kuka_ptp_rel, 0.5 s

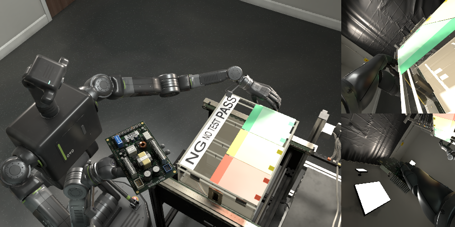R joints 59 9 -16 127 -145 57 23, 444 -52 1444, 37 31 88, 57 67 -48, 28, tips 50 106 74, 27 144 96, 5 153 102, -18 144 97, -40 123 85. L joints 48 50 4 37 76 -48 -63, 593 675 945, 46 11 -88, -89 8 -45, 83, tips 15 2 125, 21 -94 126, 4 -97 125, -12 -97 121, -28 -97 106. Torso joints 312. Camera 803 -393 2221, -36 50 -79, 85 53 -4

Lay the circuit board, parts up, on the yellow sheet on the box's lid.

R: PTP_REL {A1 0.02, A2 -0.05, A3 -0.05, A4 -0.03, A5 -0.03, A6 0.00, A7 0.00}
R: GRIP(27.8)
R: SET_thumb({thumb_x -0.3, thumb_y 0.2, thumb_z -0.1})
L: PTP_REL {A1 0.61, A2 -0.60, A3 0.26, A4 -2.00, A5 0.50, A6 0.51, A7 -2.11}
L: GRIP(84.7)
L: SET_index({index_x 0.0, index_y -1.3, index_z -0.5})
